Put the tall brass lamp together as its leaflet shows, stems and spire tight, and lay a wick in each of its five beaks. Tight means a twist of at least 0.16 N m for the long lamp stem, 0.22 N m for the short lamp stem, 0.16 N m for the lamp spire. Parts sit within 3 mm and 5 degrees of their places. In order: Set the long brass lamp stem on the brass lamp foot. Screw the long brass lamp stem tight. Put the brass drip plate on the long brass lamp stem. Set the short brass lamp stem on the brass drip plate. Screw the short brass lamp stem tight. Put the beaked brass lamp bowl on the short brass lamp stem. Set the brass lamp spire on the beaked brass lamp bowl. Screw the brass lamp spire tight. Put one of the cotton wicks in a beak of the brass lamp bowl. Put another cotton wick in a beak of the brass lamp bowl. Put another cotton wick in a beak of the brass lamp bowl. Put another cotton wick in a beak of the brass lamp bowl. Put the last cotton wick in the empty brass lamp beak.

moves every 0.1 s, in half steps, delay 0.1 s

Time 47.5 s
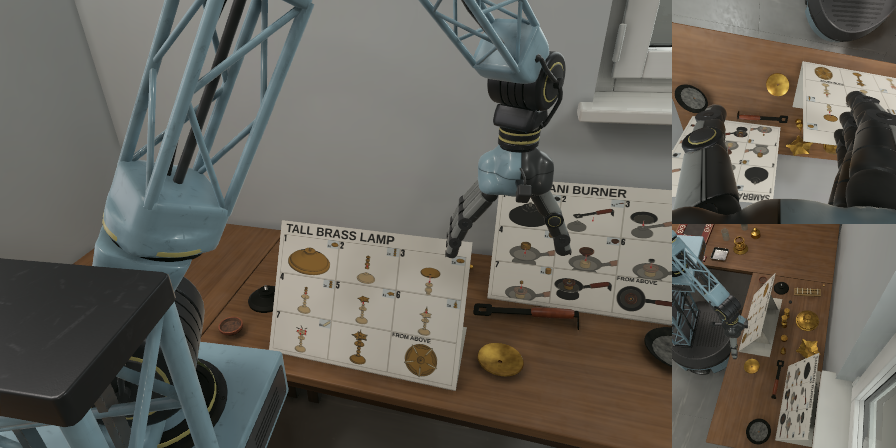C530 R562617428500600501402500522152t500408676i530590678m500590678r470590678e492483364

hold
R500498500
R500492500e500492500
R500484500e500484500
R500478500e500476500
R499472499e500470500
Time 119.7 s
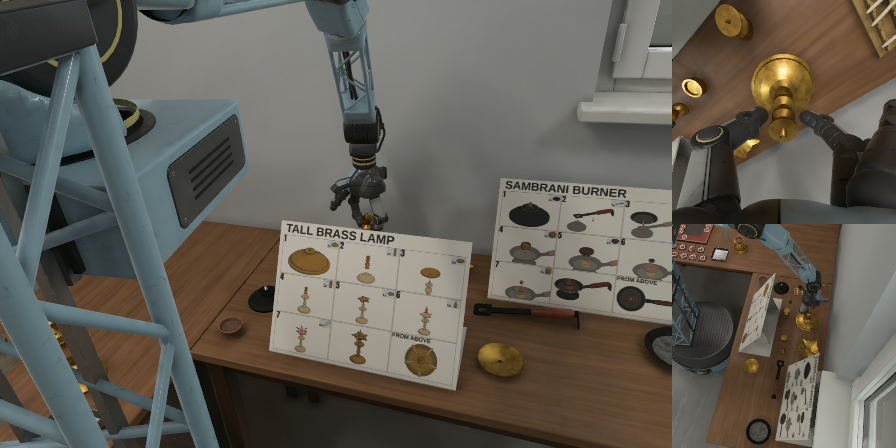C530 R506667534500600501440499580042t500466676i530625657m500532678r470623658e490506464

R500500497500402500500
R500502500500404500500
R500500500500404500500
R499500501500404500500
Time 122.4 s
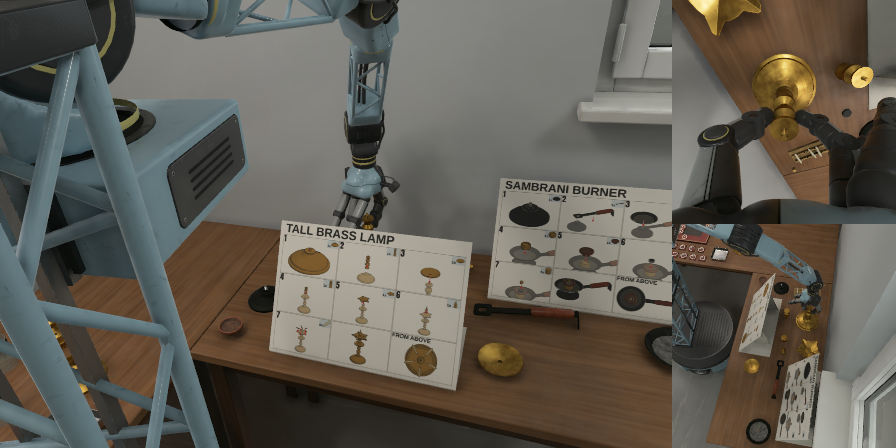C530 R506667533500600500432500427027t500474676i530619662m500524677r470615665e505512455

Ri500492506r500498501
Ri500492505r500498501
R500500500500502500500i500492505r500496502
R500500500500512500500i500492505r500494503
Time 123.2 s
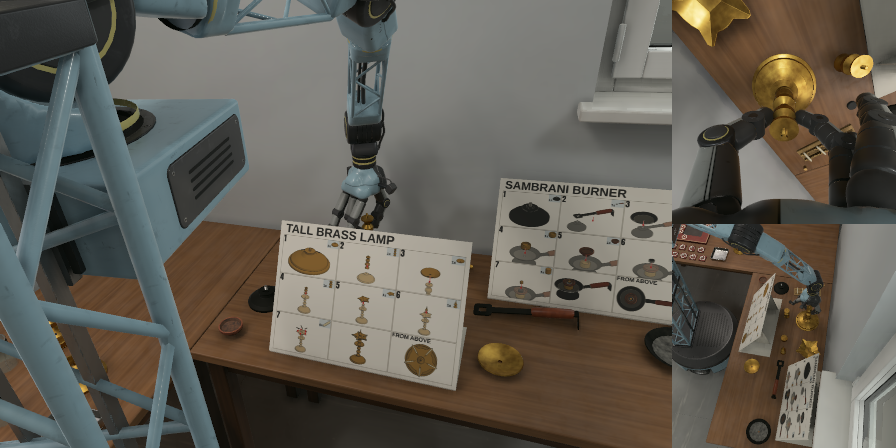C530 R506667533500600500419500441027t500474676i530600674m500524678r470602673e504512456

R500500500500590500500r500499500
R499500499500596500500i500499500r500499500
R499500499500596500500i500497501r500498501
R497500500500598500500r500497501
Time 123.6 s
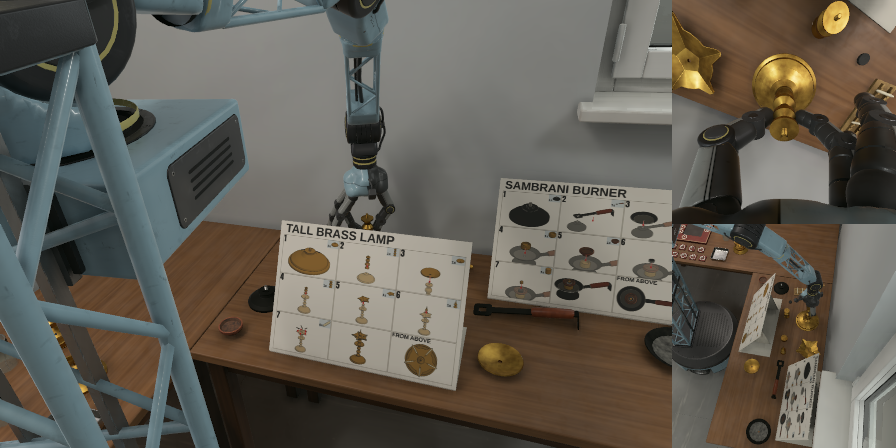C530 R506667534500600501400500501027t500474676i530599675m500524678r470599675e499509459

R497498500500600500500i500497501
R497498500500600500500
R497500500500600500500r500498500
R497500500500600500500
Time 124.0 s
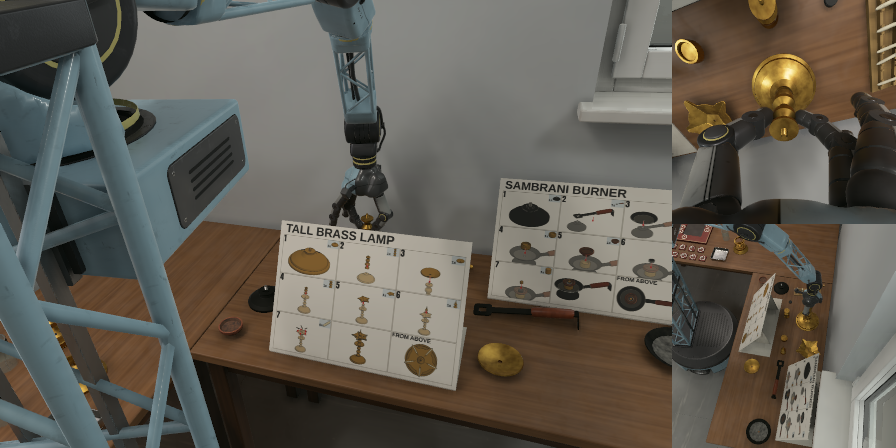C530 R506667534500600501426500568027t500474676i530595676m500524678r470596676e492507463

R497500500500600500500
R499500501500602500500
R499500501500602500500
R497500500500600500500
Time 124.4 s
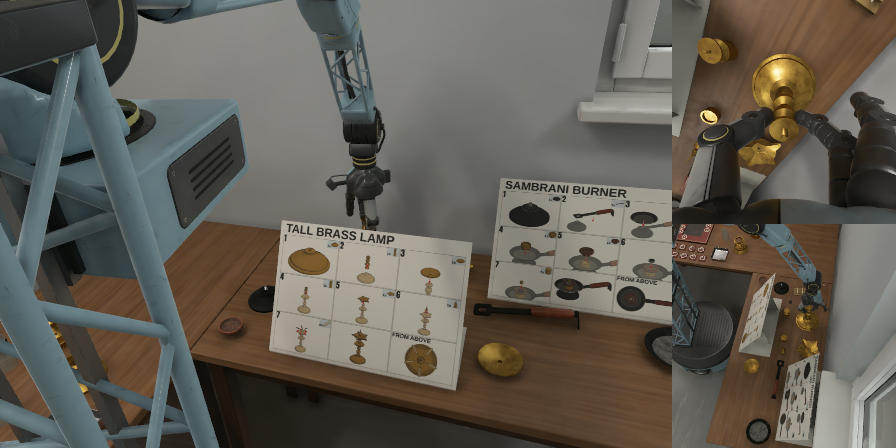C530 R506667533501600501492500600027t500474676i530595676m500524678r470594676e485506466

R499500501500600500500
R499500501500600500500
R499500501500600500500
R499500501500600500500
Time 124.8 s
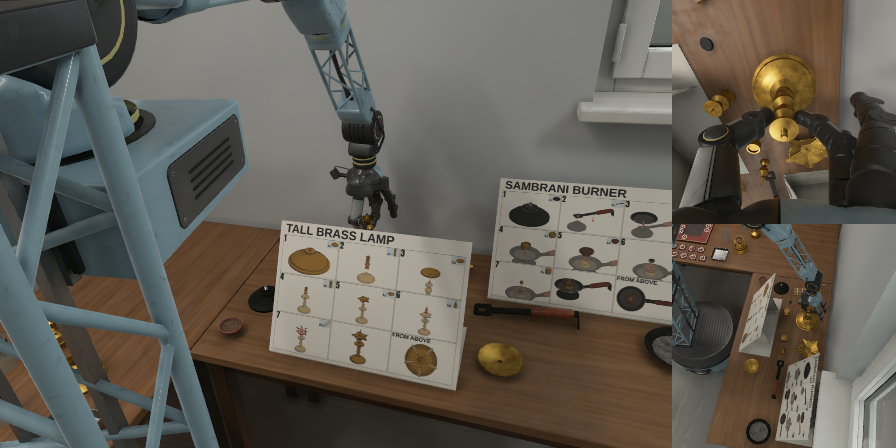C530 R506667533501600500562500579027t500474676i530595676m500524678r470594676e477506469

R499500501500600500500
R499500501500602500500
R499500501500602500500
R499500501500600500500
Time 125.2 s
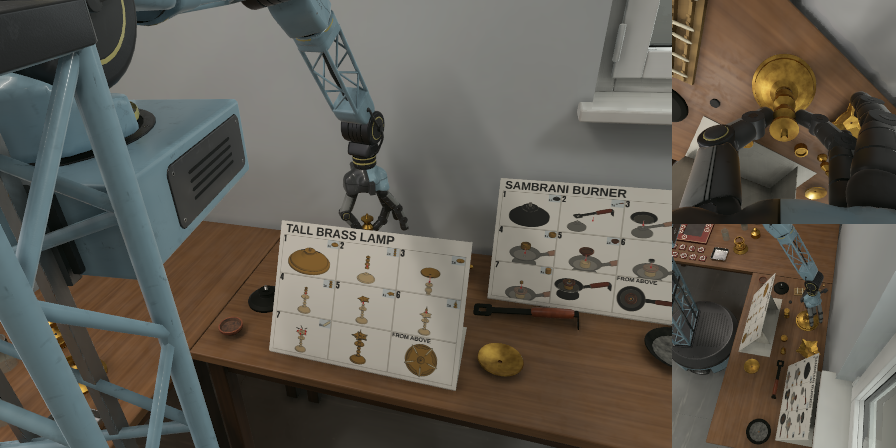C530 R506667533500600499599500515027t500474676i530595676m500524678r470594676e469507472

R499498501500600500500
R499500501501598499500
R500500500501596499500
R500498500500588500500
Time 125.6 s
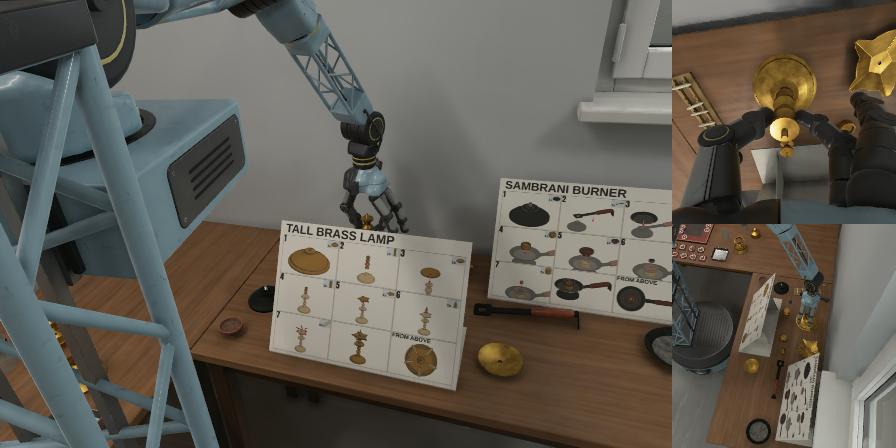C530 R506667533500600500583500445027t500475676i530595676m500525678r470594676e462509474

R501498501500578500500
R500498500500560500500
R500498500500542500500
R500498500500524500500
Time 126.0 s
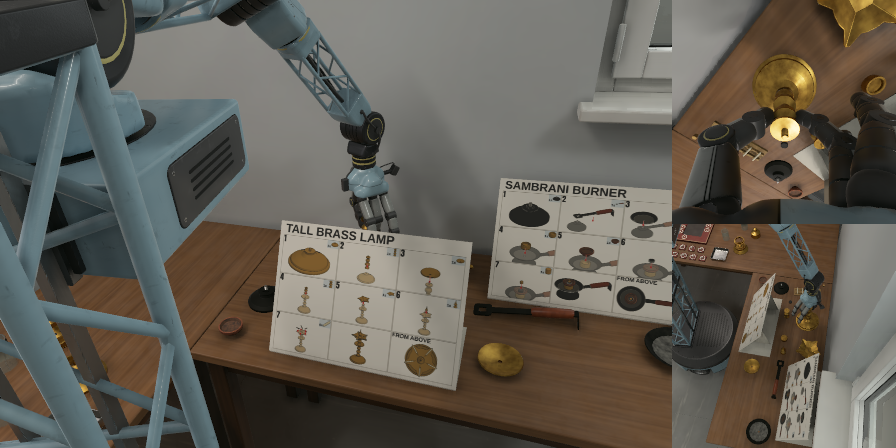C530 R506667533500600500540500408027t500475676i530595676m500525678r470594676e456511475

hold
hold
Rt500507498
Rt500503499m500495498
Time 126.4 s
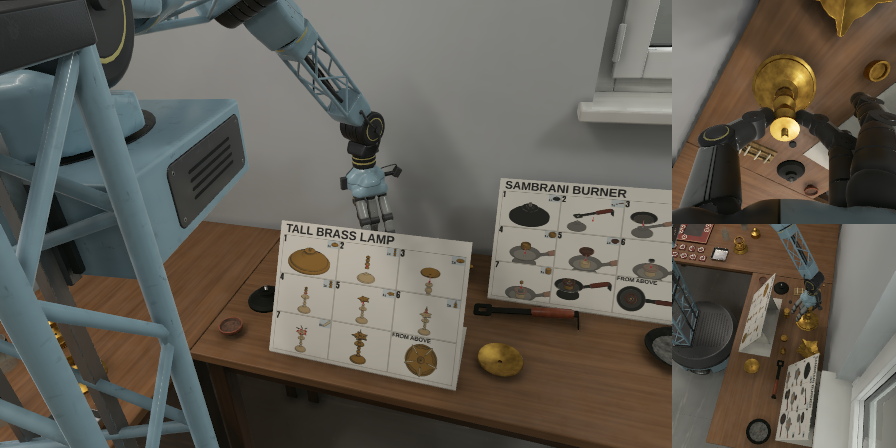C530 R506667533500600500530500405027t500475676i530595676m500525678r470594676e455512475

Rt500499500m500501500
hold
Rt500499500
Rt500499500m500501500
Rt500497500i500504498m500502500r500504498
Rt500493500i500509496m500506500r500509496
Ri500516491m500505500r500518490
Ri500516490m500503500r500516491
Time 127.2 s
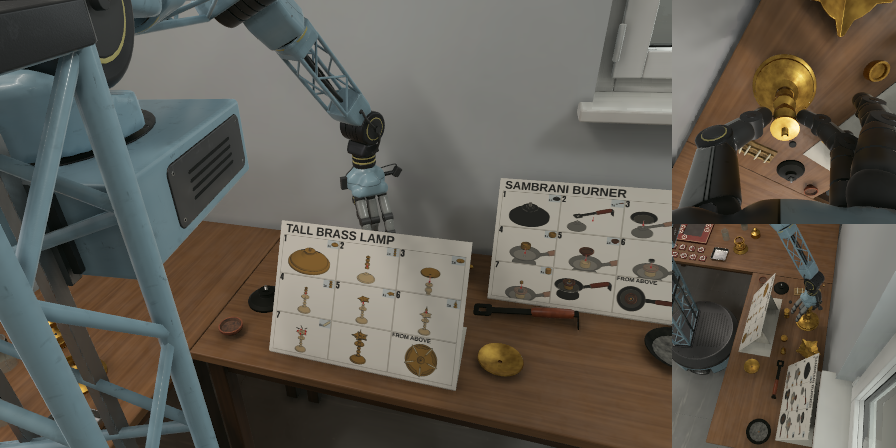C530 R506667533500600500530500405035t500470676i530599674m500529678r470598674e455511475

Ri500516489r500517489
R500502500500494500500i500514490r500513491
R501504499500488500500r500509493
R501502499500478500500i500505496r500505496
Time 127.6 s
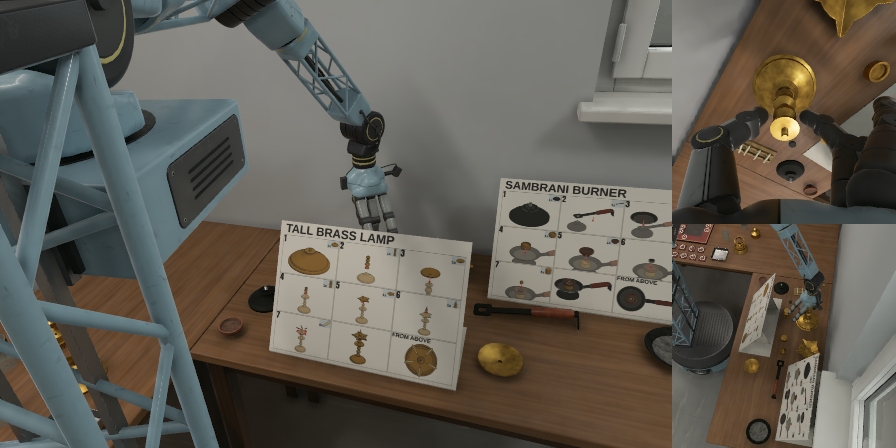C530 R506667534500600500531500405042t500466676i530619662m500532678r470619661e455511475

R500500500500472500500i500502498
R499500499500456500500
R499502499500438500500i500501499
R501500499500422500500
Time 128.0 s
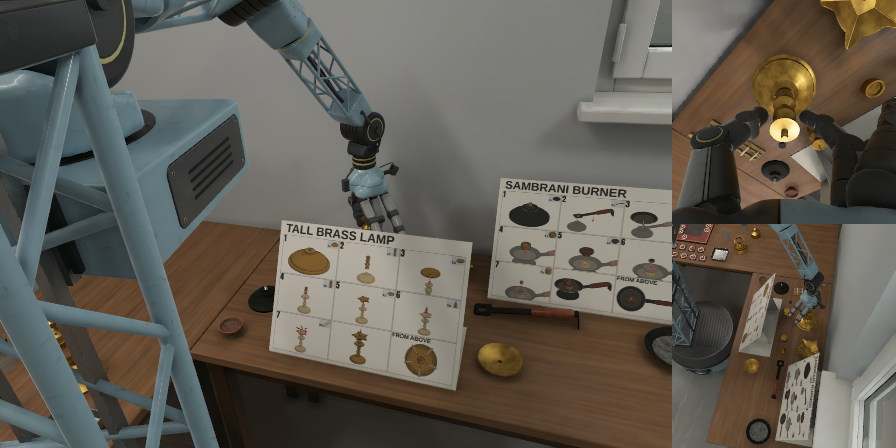C530 R506668533500600500552500414043t500466676i530624658m500532678r470624657e457511474

R500500500500410500500
R500498500500404500500
R500498500500400500500
R500498500500398500500
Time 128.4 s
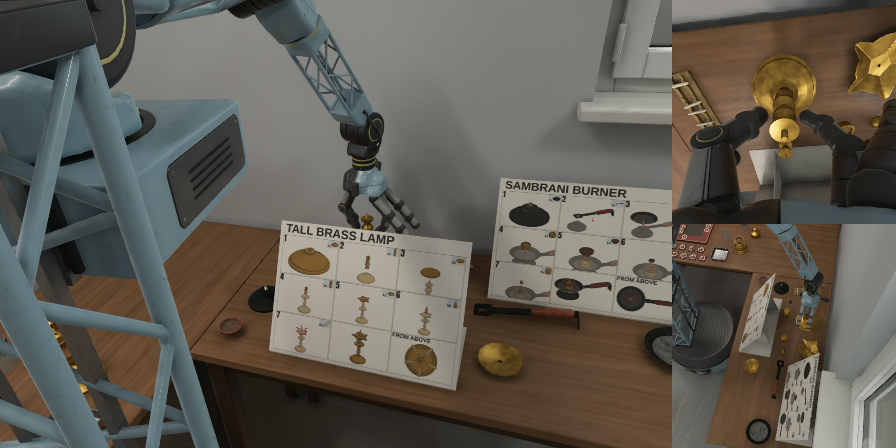C530 R506668533501600500593499462043t500466676i530625657m500532678r470624657e464508473

R500500500500398500500
R500500500499398501500r500500499
R500500500499398501500
R501500499500400500500r500501499
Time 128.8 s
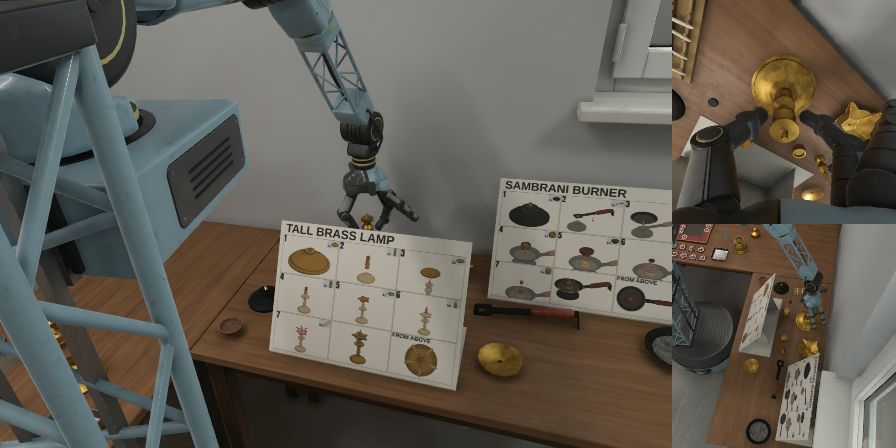C530 R506668534501600500593499537043t500466676i530625657m500532678r470624658e472507471

R500500500500400500500
R500500500500398500500
R500500500500396500500
R500498497500396500500
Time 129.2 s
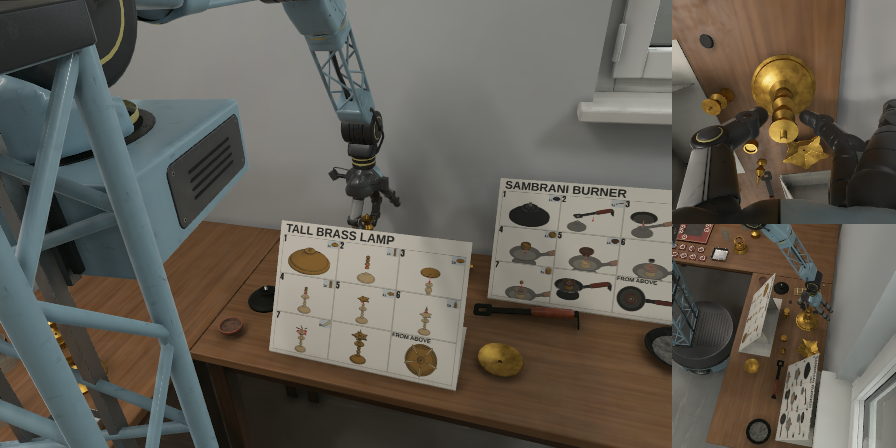C530 R506668534501600500543499591043t500466676i530625657m500532678r470625656e479506469

R501498499500396500500
R500500500500398500500
R500502500500400500500
R500502500500400500500
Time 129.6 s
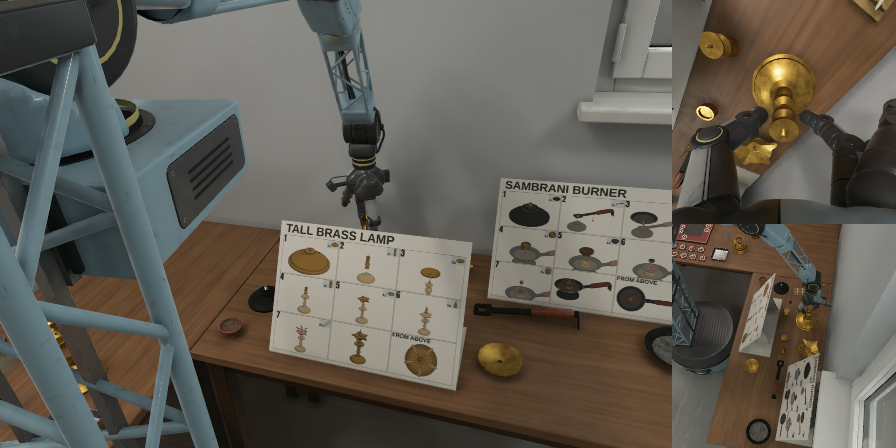C530 R506667534501600501467499594043t500466676i530625657m500532678r470625657e487506465

R500500500500398500500
R501498499500398500500
R501500499500400500500
R500500500500402500500
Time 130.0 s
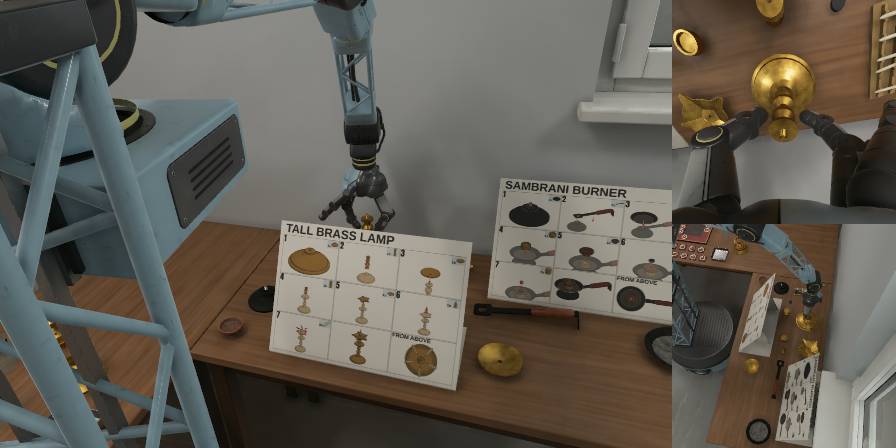C530 R506668533500600501411500546043t500466676i530625657m500532678r470625657e495508462

R500500500499404499500
R499498501500406500500
R499500499500412500500
R501502499500418500500
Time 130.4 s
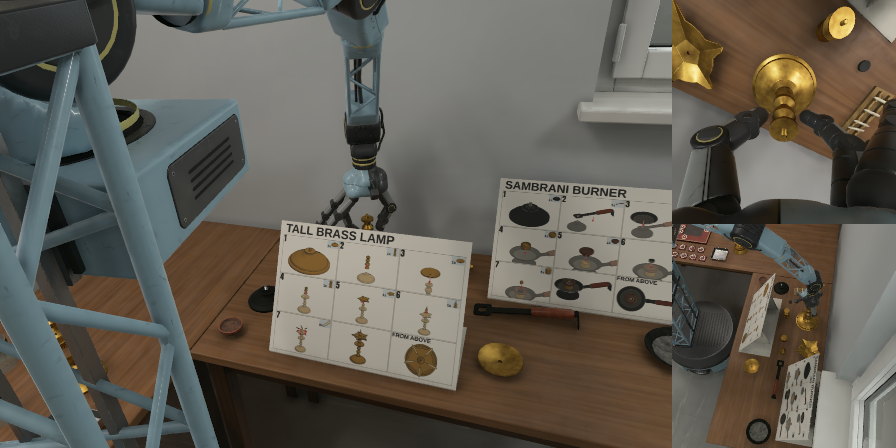C530 R506667534500600501403500476043t500466676i530625657m500532678r470625657e501510458

R500502500500430500500
R500500500500448500500
R500498500500468500500
R500500500500486500500
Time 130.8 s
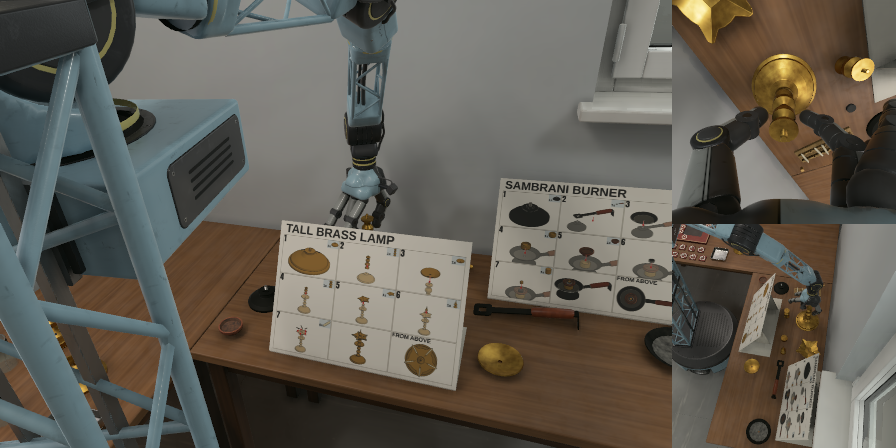C530 R506668533500600500428500431043t500466676i530625657m500532678r470625657e505513455

hold
hold
hold
Rt500503500m500497500
Rt500505500m500495500
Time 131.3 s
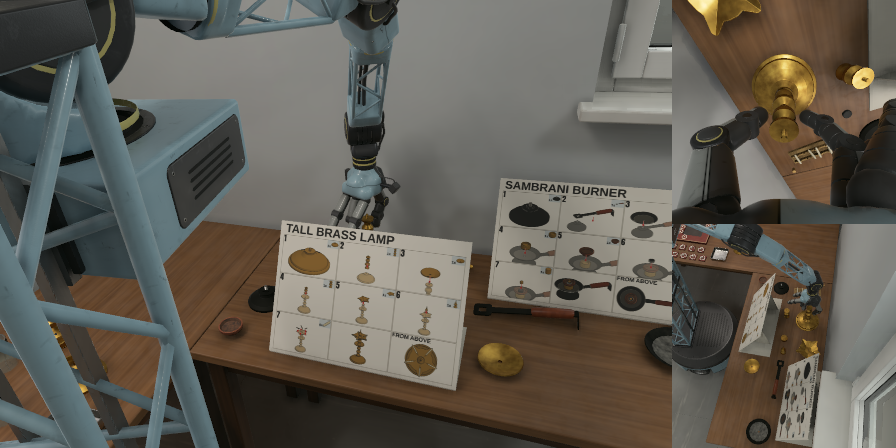C530 R506668533500600500432500427042t500466676i530625657m500532678r470625657e505513455

Rt500505500m500495500
Rt500505500m500495500
Rt500505500m500495500
Rt500505500m500495500
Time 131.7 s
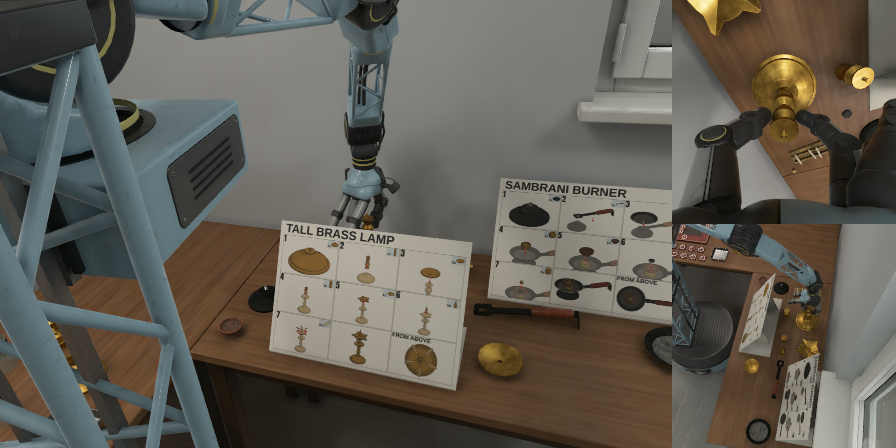C530 R506668533500600500432500427031t500472676i530625657m500526678r470625657e505513455

Rt500501500m500498500
Rt500503499i500498502m500494498r500498502
Rt500506498i500493506m500489496r500493506
Rt500508497i500493506m500488495r500493506
Ri500492506m500488496r500492506
Ri500492506m500488496r500492506
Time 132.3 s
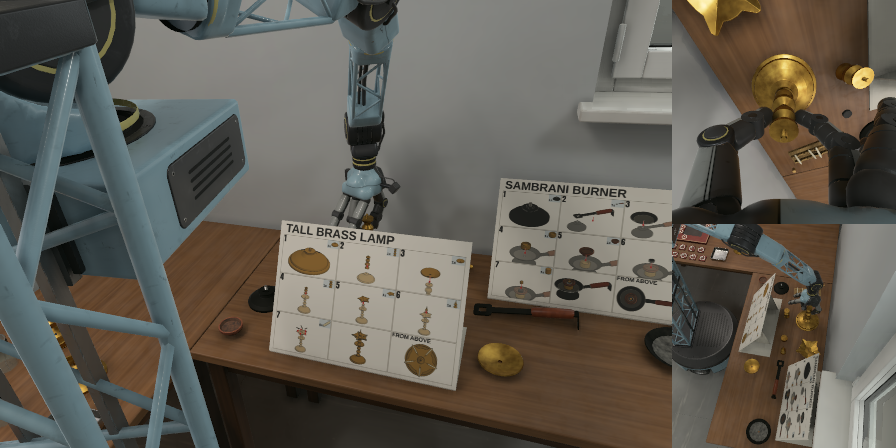C530 R506668533500600500432500427027t500473676i530619662m500524678r470620661e505513455

Rt500508498i500492506r500492506
Ri500492505r500492505
Ri500492505r500492505
R500498500500504500500i500492505r500492505
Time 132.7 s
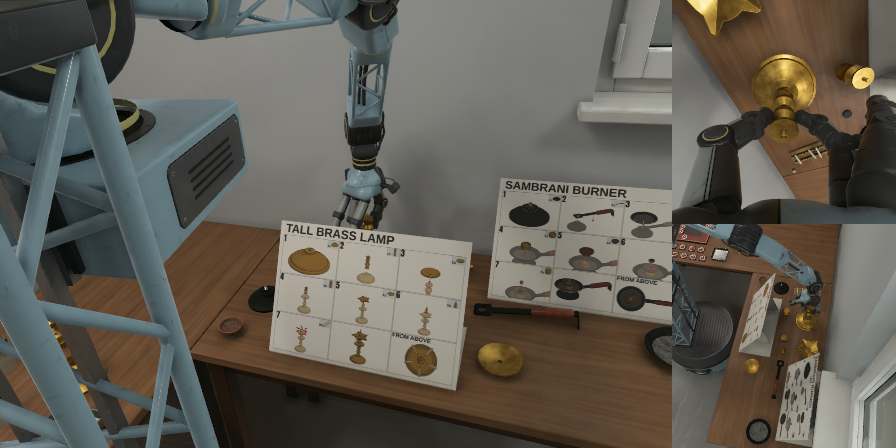C530 R506668533500600500432500427027t500474676i530610669m500524678r470610668e505513455

R500498500500516500500i500492505r500492505
R500498500500532500500r500492504
R500498500500552500500
R500498500500568500500
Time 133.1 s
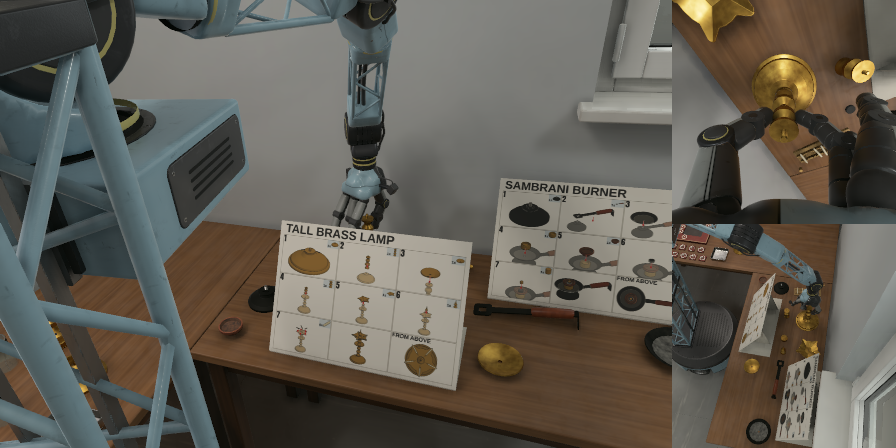C530 R506668533500600500424500435027t500474676i530600674m500524678r470600674e504512456

R500498500500584500500r500497501
R500498500500592500500
R500498500500596500500
R499498499500596500500
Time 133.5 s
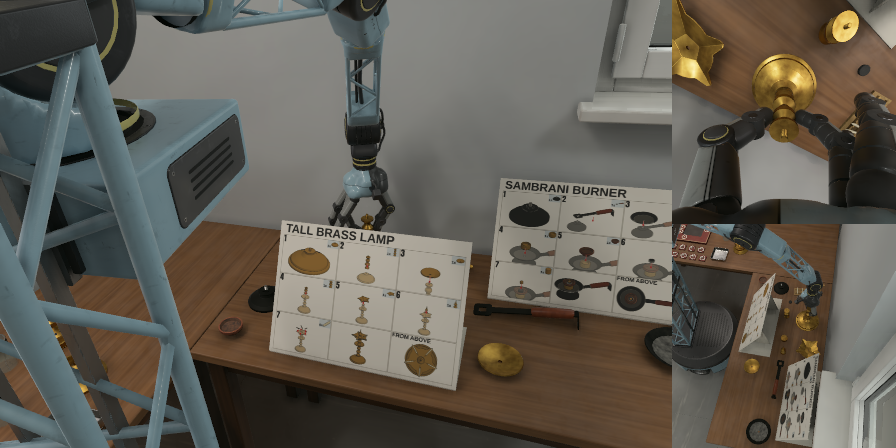C530 R506668533500600501401500488027t500474676i530599675m500524678r470595676e499510459

R500500500500598500500
R500500500500600500500
R499498499500602500500
R499498499500600500500
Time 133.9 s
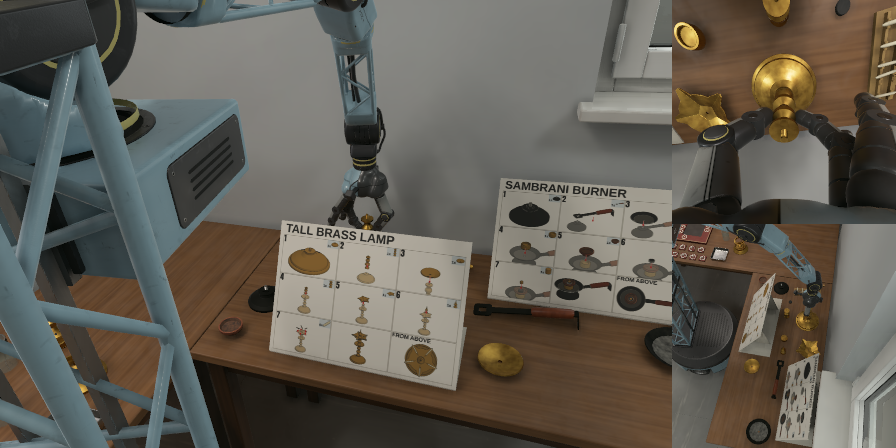C530 R506668534500600501418500557027t500474676i530599675m500524678r470595676e493508462

R500500500500600500500
R500498500500600500500
R500498500500600500500
R500498500500602500500
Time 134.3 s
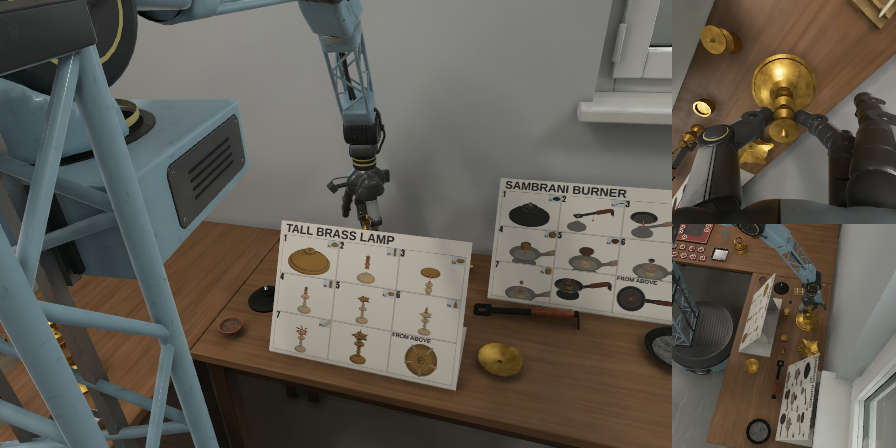C530 R506668534501600500479500598027t500474676i530599675m500524678r470595676e486506466

R500498500500602500500
R500498500500600500500
R500498500500600500500
R500498500500600500500
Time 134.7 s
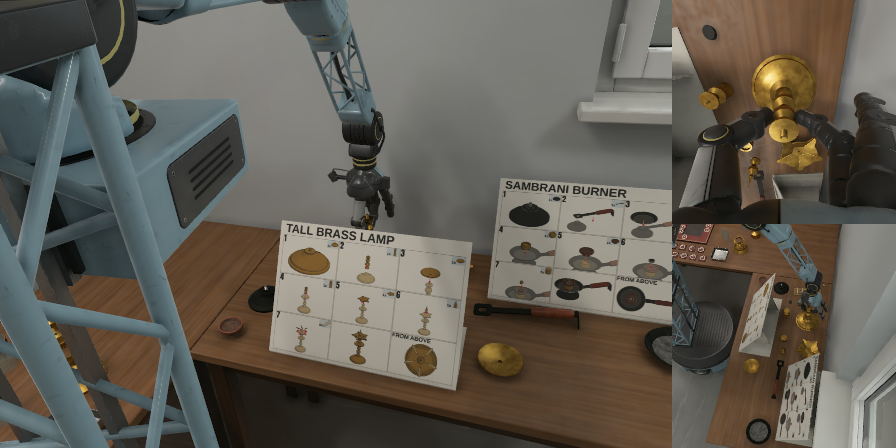C530 R506668533500600500551500586027t500474676i530599675m500524678r470595676e478506469

R500498500500600500500
R500498500501600499500
R500498500501600499500
R500498500500600500500
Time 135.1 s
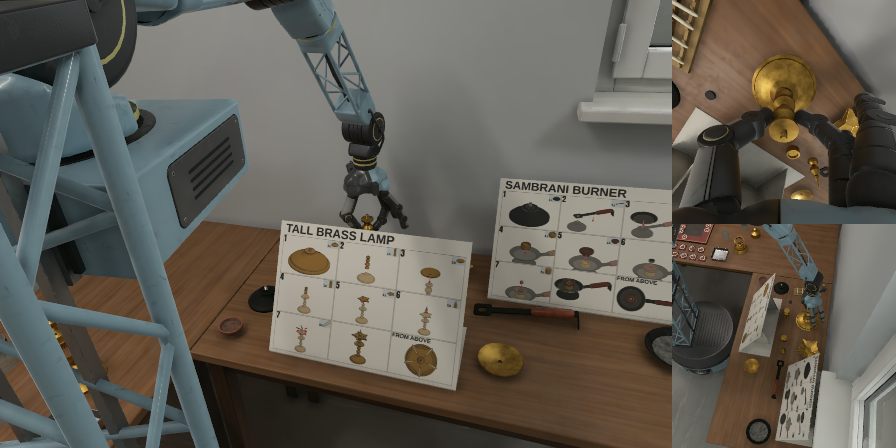C530 R506668533500600500596500528027t500474676i530599675m500524678r470595676e471507471

R500498500500600500500
R500498500500600500500
R500498500500598500500
R499498501500596500500
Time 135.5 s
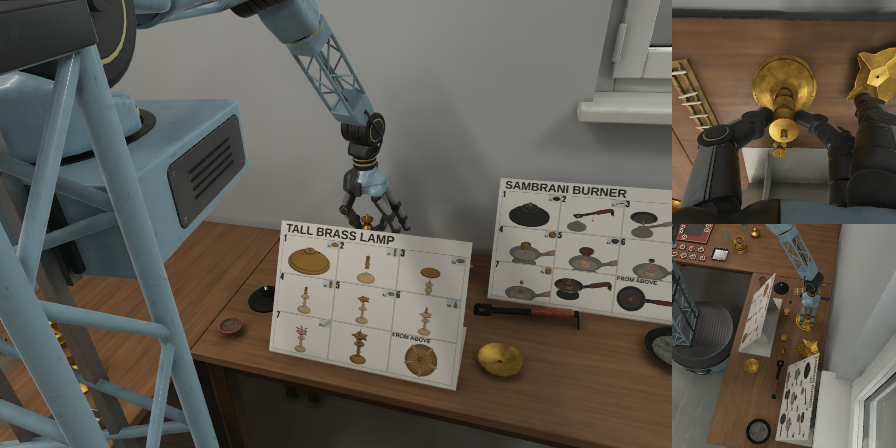C530 R506668533500600500590500456027t500474676i530599675m500524678r470595676e463509473

R500498500500586500500
R500498500500572500500
R500498500500554500500
R500496500500536500500
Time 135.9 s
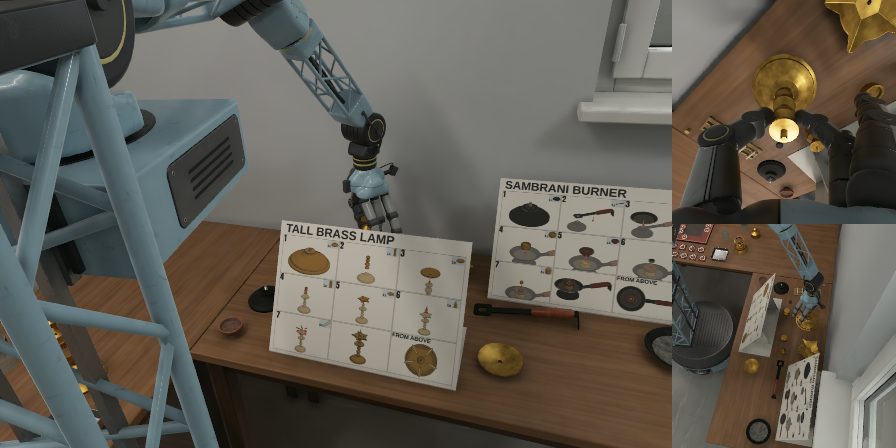C530 R506668533499600500546500411027t500474676i530599675m500524678r470595676e457511474

R500496500500518500500
hold
hold
hold
